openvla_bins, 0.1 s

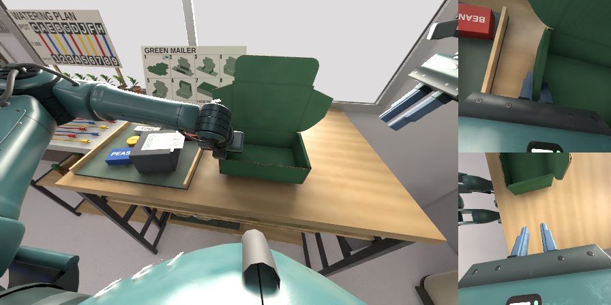R 361 -72 337, -42 62 66, 15 -67 73, 24. L -11 -8 489, 9 22 97, 99 11 -11, 9. Base. Head 8 43. Camera 370, 0 -73 -68

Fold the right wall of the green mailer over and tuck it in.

128 128 128 128 128 128 57 128 128 128 128 128 128 0 128 128 128 128 128
